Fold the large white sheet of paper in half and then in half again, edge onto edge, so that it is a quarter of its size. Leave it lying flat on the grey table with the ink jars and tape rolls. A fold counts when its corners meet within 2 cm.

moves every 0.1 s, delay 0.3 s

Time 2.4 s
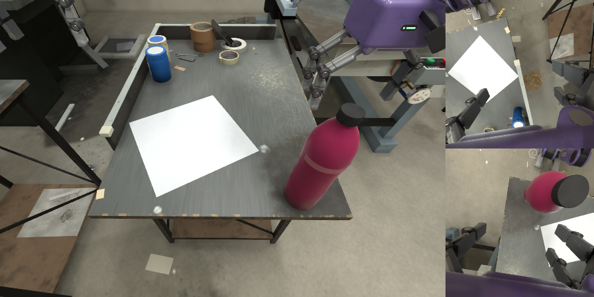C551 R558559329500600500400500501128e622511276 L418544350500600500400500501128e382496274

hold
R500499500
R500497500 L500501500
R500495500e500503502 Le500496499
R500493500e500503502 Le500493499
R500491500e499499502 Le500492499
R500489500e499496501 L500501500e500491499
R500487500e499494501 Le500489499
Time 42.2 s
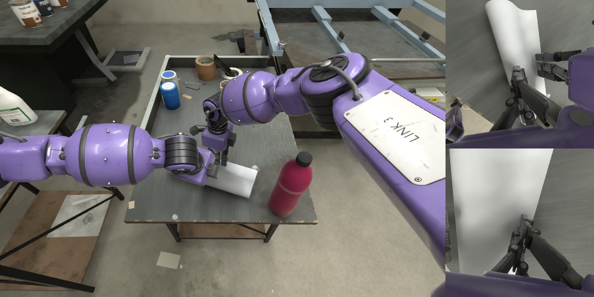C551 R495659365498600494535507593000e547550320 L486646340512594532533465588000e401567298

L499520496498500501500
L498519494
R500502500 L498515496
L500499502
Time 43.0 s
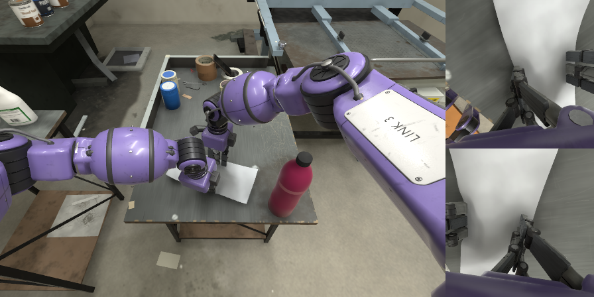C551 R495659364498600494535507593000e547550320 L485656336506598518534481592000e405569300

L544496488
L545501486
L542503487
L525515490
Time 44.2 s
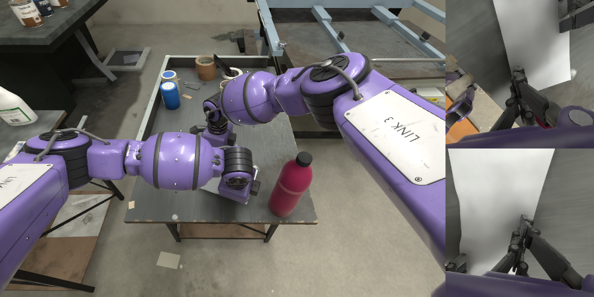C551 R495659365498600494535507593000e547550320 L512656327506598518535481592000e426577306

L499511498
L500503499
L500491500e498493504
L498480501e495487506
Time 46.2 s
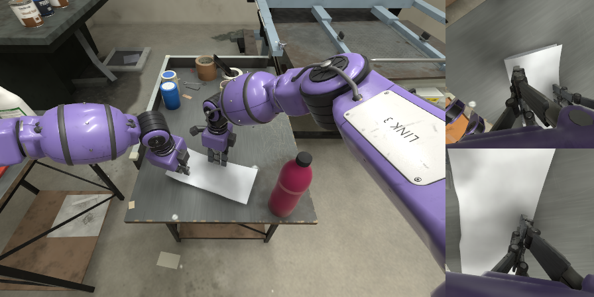C551 R495659365498600494535507593000e547550320 L460649349507598518535481592000e390558294

L499511497
L499503499
L499491499
L499481499
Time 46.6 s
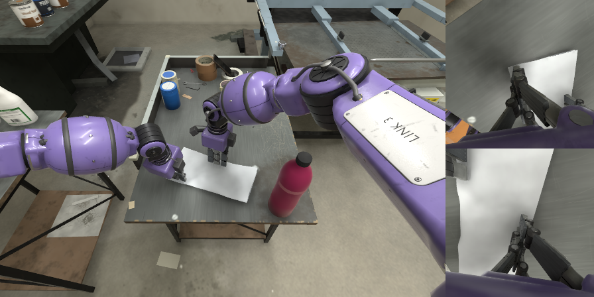C551 R495659365497600494535507593000e546550320 L459659347507598518535481592000e391563292

L500485501
L500495501
L501500500
hold
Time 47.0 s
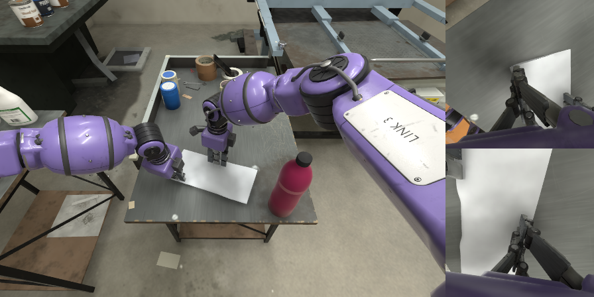C551 R495659365498600493535507593000e547550320 L458654346507598518535480592000e390560292

hold
hold
hold
hold
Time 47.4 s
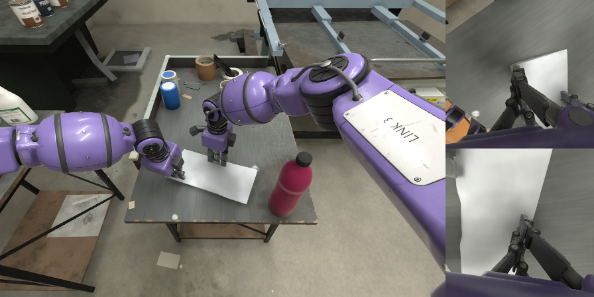C551 R495659365498600494535507593000e547550320 L459654346507598518535481592000e390560292

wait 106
R501489498 L500492486506500498500
R501477496500499500500 L501483471513500495500
R499479494500493500500 L501478464515500494500
R497491492500486500500 L501481463515500494500
R496498493500483500500 L503491462514500495500
R495498494500483500500 L505500461512500495500
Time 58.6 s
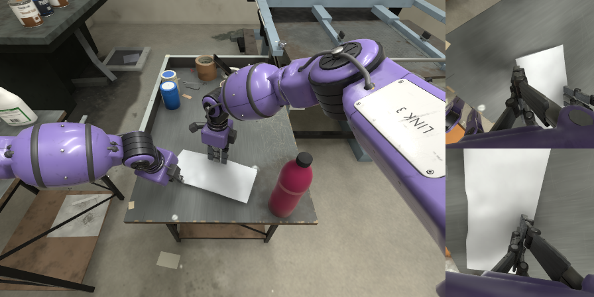C551 R495653363498600494531507595000e550544321 L459647336512594533533465588000e381557283

R496497493499483500500 L506505459512500495500
R496496492500483500500 L507505458512500495500e490520467
R496497493500484500500 L507504458512500495500e492521465
R496498493500483500500 L506504458513500495500e494523461
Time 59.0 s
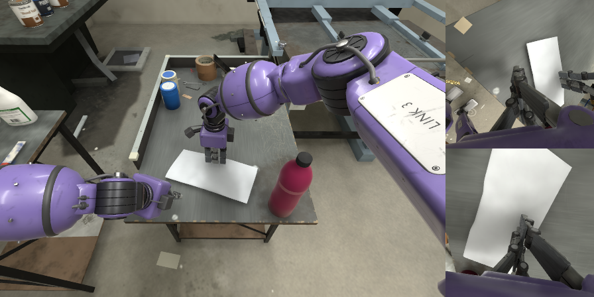C551 R493652360500600493505507600000e549543321 L460646319518584550530446579000e373562268

R496498493500483500500 L506504458513500495500
R496497493500484500500 L506506459512500495500
R496497493499484500500 L504517463510500496500
R496497493499483500500 L502528468509500497500
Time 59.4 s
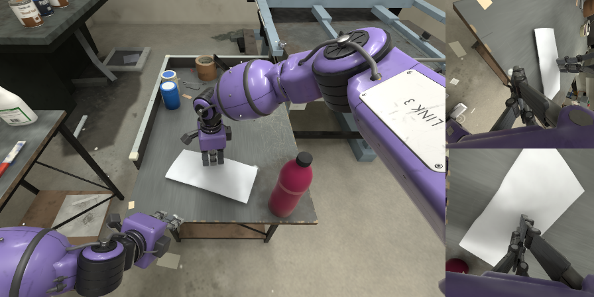C551 R492650356502600494479507598000e549541321 L463647300524572565525430567000e370571251

R496498493500483500500 L502532471508500497500
R496497493500483500500e497494500 L502530473507500498500e509520473
R497497493500483500500e495494501 L501519483504500499500
R496497493500484500500 L500506494
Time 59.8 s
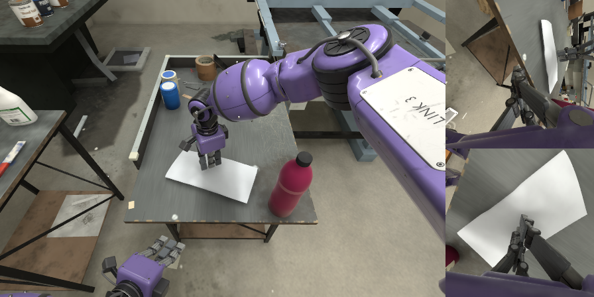C551 R490649353503600494455507589000e549540322 L465657286528560575521420557000e372582234

R496499493500484500500
R496498493500483500500
R496497493500483500500
R496497493500484500500
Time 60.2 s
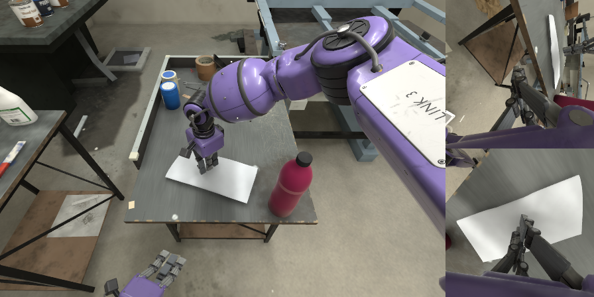C551 R488648350505600495433507574000e548538322 L465662281528557577520418554000e374585230

R496497493500484500500
R496497493499483500500
R496497493499483500500
R496498493500485500500
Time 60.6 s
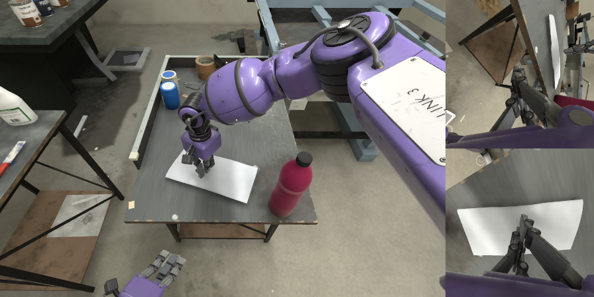C551 R486646347506600497416507555000e547537322 L465662281528558577520418554000e374585230

R498499496500491500500
R500500499500497500500
hold
hold
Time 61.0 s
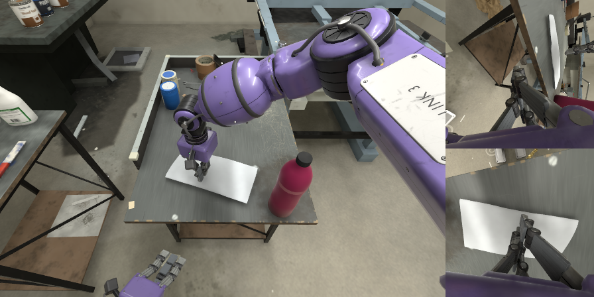C551 R485645344506600498407507536000e547536322 L465662281528558577520418554000e374585231

hold
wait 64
R501518501500499500500
R502534503
R502535502500499500500
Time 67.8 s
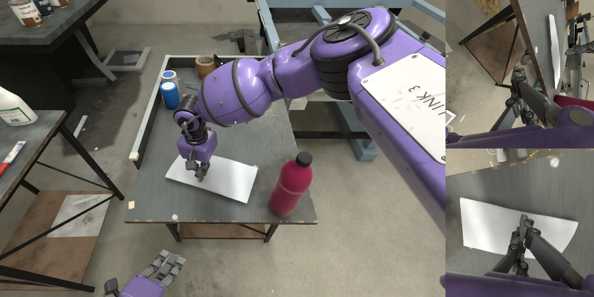C551 R485645344506600498407507535000e547536322 L465662281528558577520418554000e374585230

R501524501
R501513500 L500500500
R500504500500501500500
R499502499500507500500
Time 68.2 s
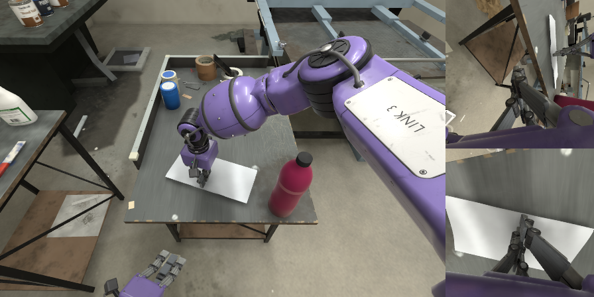C551 R486659345507600497406507534000e544546321 L465662281528558577520418554000e374585230

R497502498500514500500
R497502497500517500500
R497502496500517500500e496499500
R497502497500517500500
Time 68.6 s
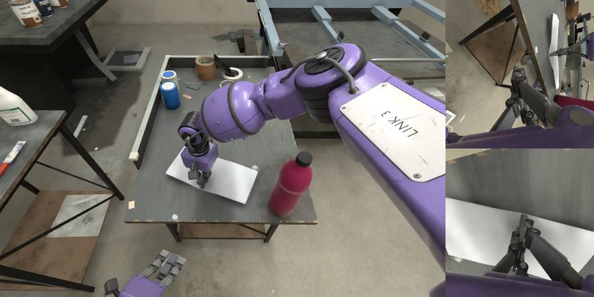C551 R485659345506600497410507544000e543547321 L465662281528558577520418554000e374585230

R496502497500518500500
R496502497500518500500
R497502497500517500500
R497502497500517500500
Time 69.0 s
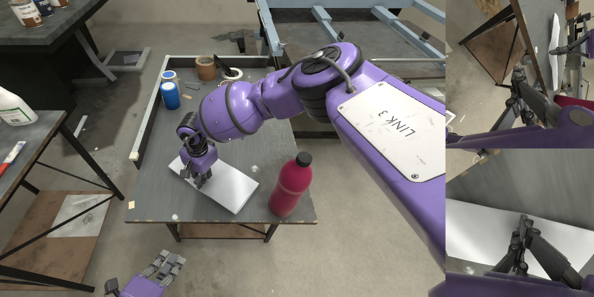C551 R484659344505600496425507566000e542547321 L465662281528558577520418554000e374585231

R496502498500518500500
R496502498500518500500
R497502497500517500500
R497502497499517500500
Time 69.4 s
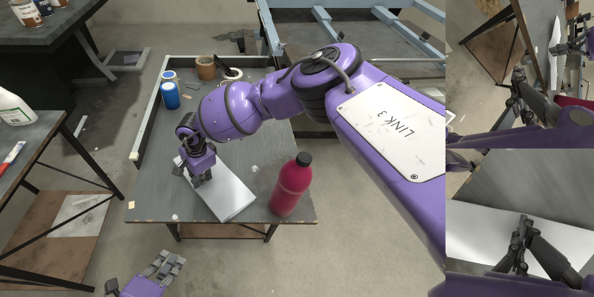C551 R482659343504600495445507583000e542547321 L465662281528558577520418554000e374585231

R497502497499517500500
R497502497500517500500
R497502497500517500500
R497502497500518500500
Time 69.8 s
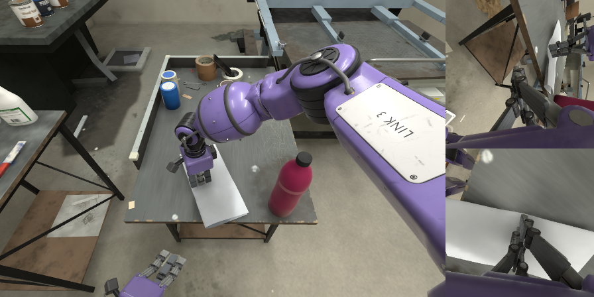C551 R481659342502600493468507594000e542547321 L465662281528558577520418554000e374585231

R496502497500518500500e497498500
R496502498500517500500e497497500
R496502497500517500500
R497502497500517500500
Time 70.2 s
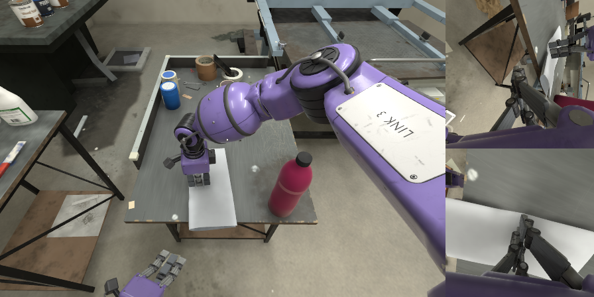C551 R479659341501600493494507600000e541546321 L465662281528558577520418554000e374585231

R497502497500517500500
R497502497499518500500
R497502497499516500500
R498502498500510500500
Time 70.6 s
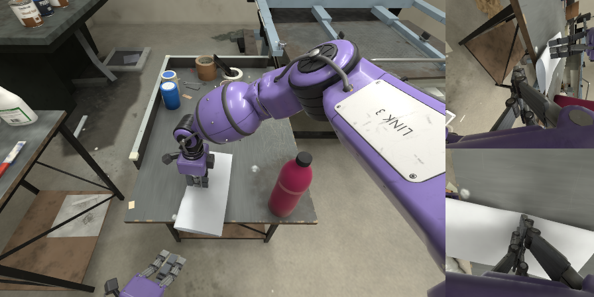C551 R478659340499600494520506598000e541546321 L465662281528558577520418554000e374585231

hold
hold
hold
hold
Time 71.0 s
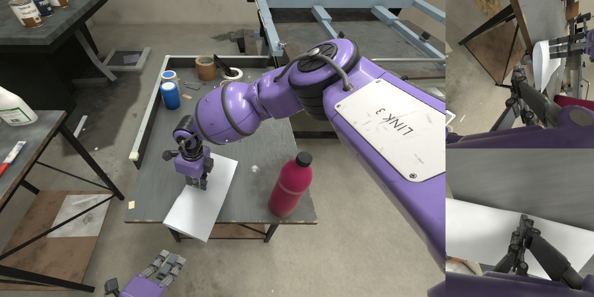C551 R477659340498600494534507594000e541545321 L465662281528558577520418554000e374585231

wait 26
L507512514
L514525527
L518528531
L517525530
L513516526e514514518
L508504520e507505517
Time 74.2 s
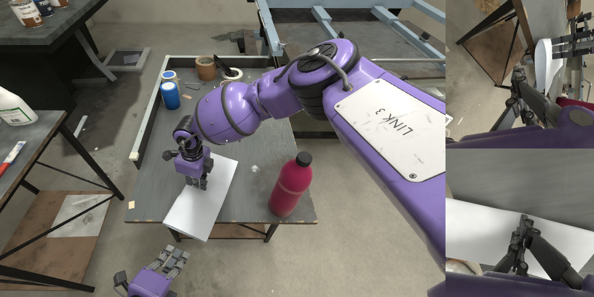C551 R477659340498600494534507594000e541545321 L469669289528557577520418554000e380593235

L504486511
L502471504
L500465501
L501464503
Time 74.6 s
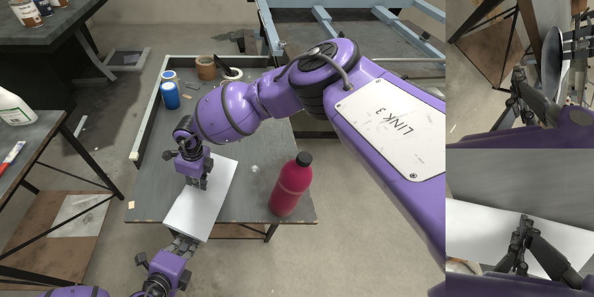C551 R477659339498600494535507594000e541545321 L474674299528557577520418554000e384596241

L503464509498500501500e492485517
L505464516495500502500e496484528
R500502500 L509467524495500502500e501487532
L511471530496500501500e505491534
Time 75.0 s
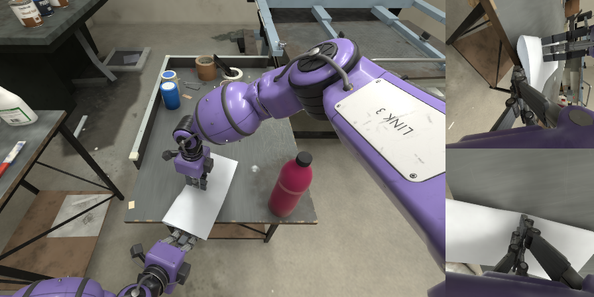C551 R477659340498600494535507594000e541545321 L475658301528558576520419555000e379589245

L512475531497500501500
L510480528
L506488517
R500499500
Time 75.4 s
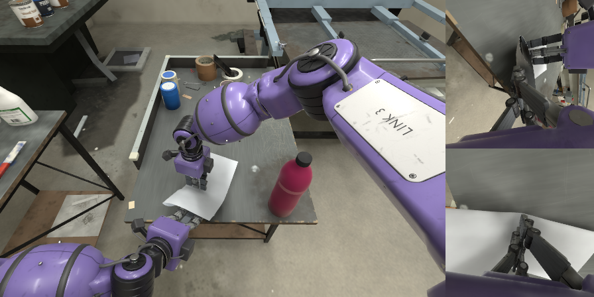C551 R477659340498600494535507594000e541545321 L478644311527564572522423560000e381584260

R502486503 L500500501
R506474510
R515478524
R522491534
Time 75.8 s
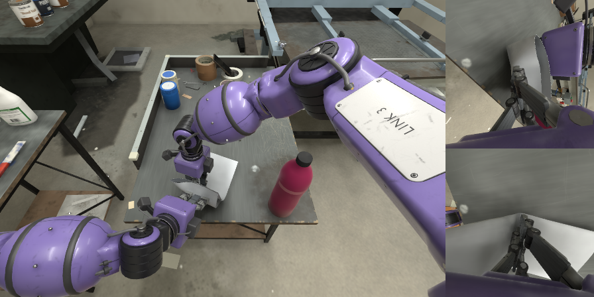C551 R478658339498600494534507594000e542543321 L481639317526565571523424561000e382584263

R525497539
R526497541
R526496541
R524497536
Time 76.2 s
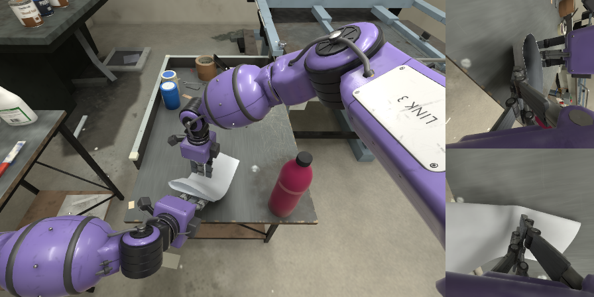C551 R485650351498600493534507594000e548542322 L481639317526565572522424560000e382584263

R514498522
R504500507
hold
hold
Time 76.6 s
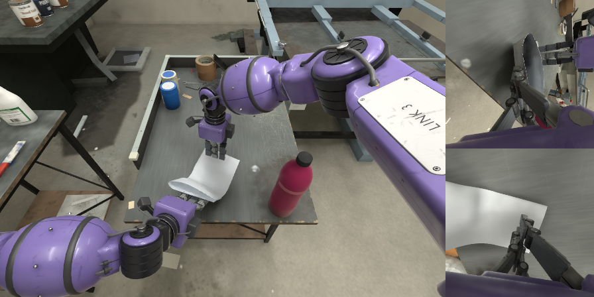C551 R496649368498600493535507594000e549545321 L481640317526565572523424560000e382584263

R500500500
hold
hold
hold
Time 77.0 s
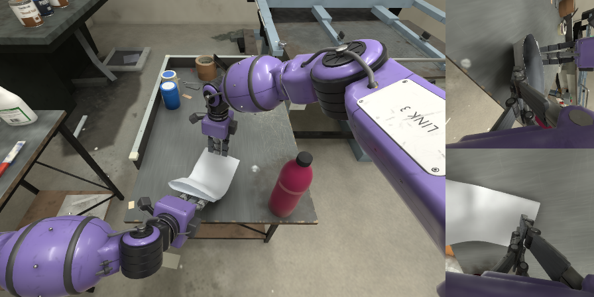C551 R496649368498600493534507594000e549545321 L481640317526564572522424560000e382584263

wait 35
R504511505500502500500
R508521509500503500500
R506525506
R502521503 L501499502
R499513500 L505498513499502500500
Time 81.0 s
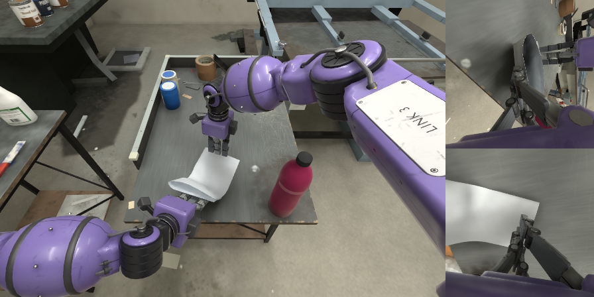C551 R497652370498600493536507593000e548550320 L481640317526564572522424560000e382584263

L509497526497503501500
L513497534494502502500
R501502500 L514499536493500503500
L514502535494499502500e520495531
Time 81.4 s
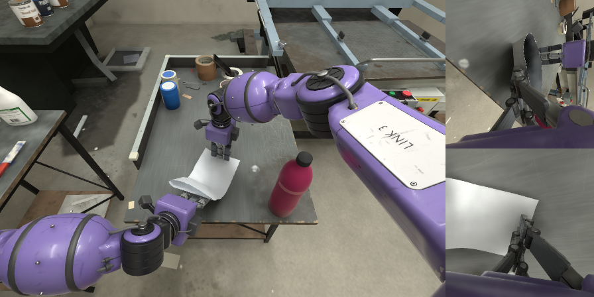C551 R498659371498600494537507593000e546554319 L482639322527565571524424561000e384582268

L512506532495498502500e519497526
L509511527495498502500e518499521
R501500501 L507513522495498502500
R504491509 L504508513497499501500
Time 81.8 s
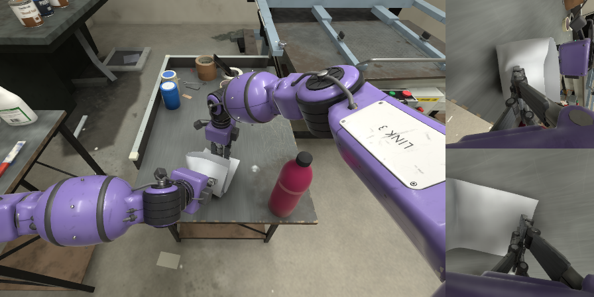C551 R498659371498600494537507593000e545554319 L488640337525572564526431567000e393581282

R509481518 L501503505498500500500
R518475526 L501506506498499501500
R525478528 L503512512497498501500
R522486522 L505517515494498502500
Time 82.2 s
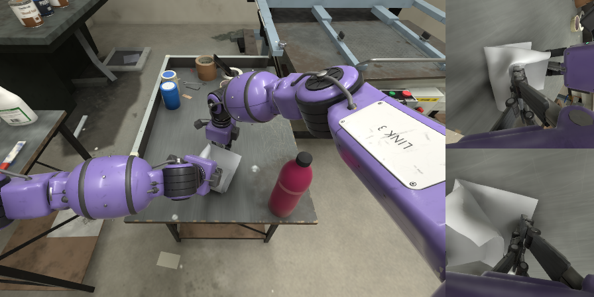C551 R499657374498600494537507593000e545553319 L491644345522577560526436572000e397581286

R513493512 L503519514492498503500
R504497505500500500500 L502520511493498502500
L501519507495498501500
R500500499 L500512503
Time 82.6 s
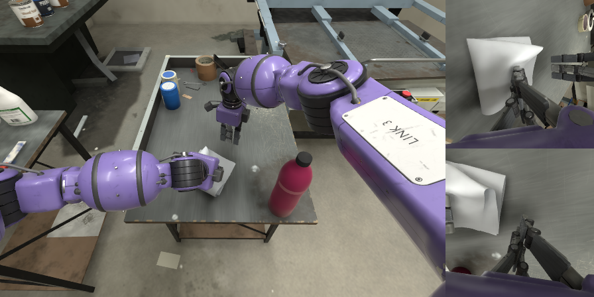C551 R508648384497600493537507593000e545552319 L492650350518581555526442577000e403582291

L501503501500499500500
hold
hold
hold
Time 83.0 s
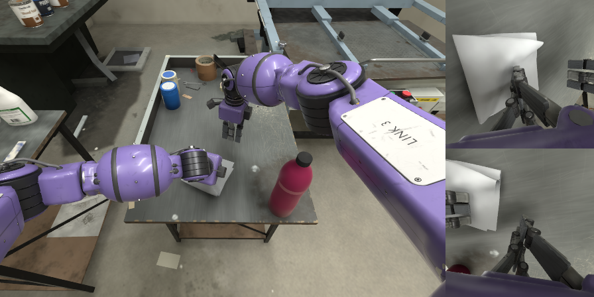C551 R509648384497600493537507593000e545552320 L493656353516585551525447581000e407583292

hold
hold
hold
hold
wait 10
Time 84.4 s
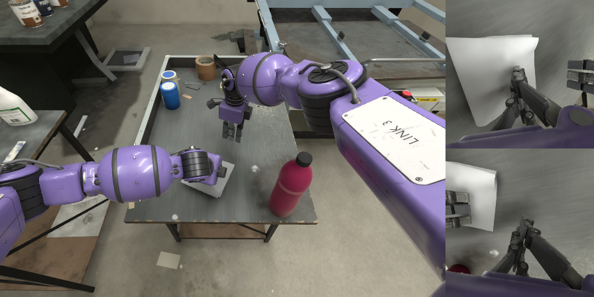C551 R509648384497600493537507593000e545552320 L493656353515585551524447581000e407584292

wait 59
L499501503500497500500
L499501506500495500500
hold
L500499501500499500500
hold
L500500500
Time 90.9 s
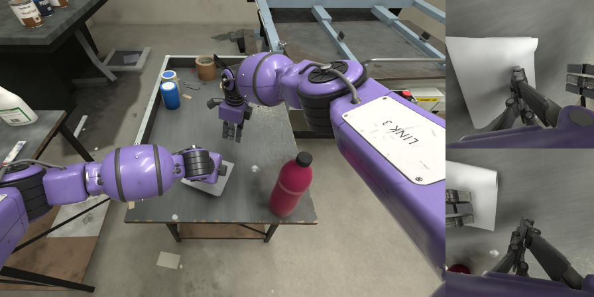C551 R509648384497600493537507593000e545552320 L492656354513585552521447582000e408584292

hold
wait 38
R497500499
R485497489
R471494479
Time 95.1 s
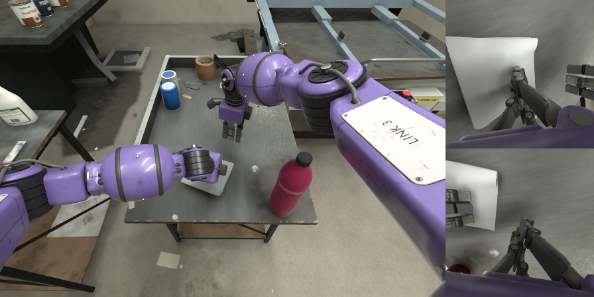C551 R509648384497600493537507593000e545552320 L492656354513585552521447582000e408584292

R466492474e499481504
R467493474
R476501475
R487511477
